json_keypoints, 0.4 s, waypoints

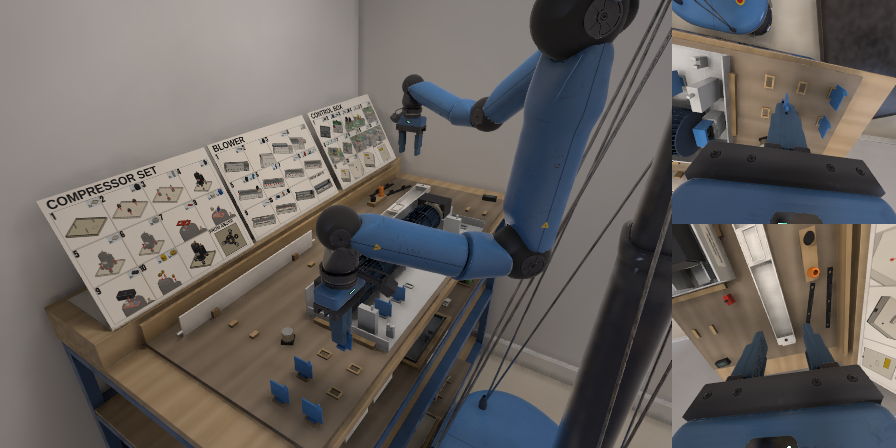R 603 -443 203, 0 0 -100, 100 -7 0, 51. L 333 418 127, 0 1 -100, 0 100 1, 2. Base. Camera -1 909 666, 50 -73 -46, -83 -56 -2
{"right": {"points": [603.9, -443.5, 323.1, 568.0, -440.7, 203.3, 638.7, -445.6, 203.0]}, "left": {"points": [333.3, 417.7, 246.7, 332.9, 429.4, 126.8, 332.8, 407.5, 126.6]}, "base": [0.0, 0.0, 0.000]}

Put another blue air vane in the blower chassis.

{"right": {"points": [603.6, -443.7, 323.2, 567.8, -440.9, 203.4, 638.5, -445.7, 203.1]}, "left": {"points": [348.9, 265.6, 261.4, 348.7, 275.9, 141.4, 348.6, 255.9, 141.4]}, "base": [0.0, -0.1, 0.000]}
